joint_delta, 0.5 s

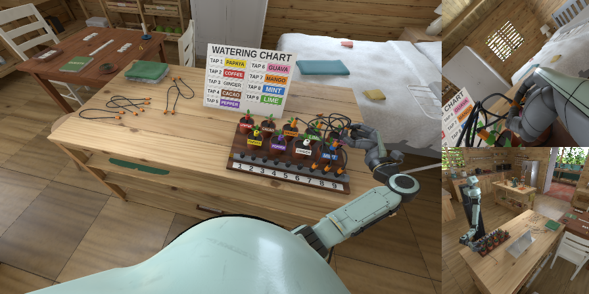R joints 50 32 79 75 -72 17, 682 -327 948, 56 81 -17, 82 -57 4, 0, tips 25 42 128, 26 67 131, 8 54 75, -14 52 67. Torso joints 483. Base. Camera 99 20 1456, 59 15 -79, 25 -97 0

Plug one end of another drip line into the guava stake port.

R500497501499499504501t500499500i501500500m500500500r500500500 B500500500
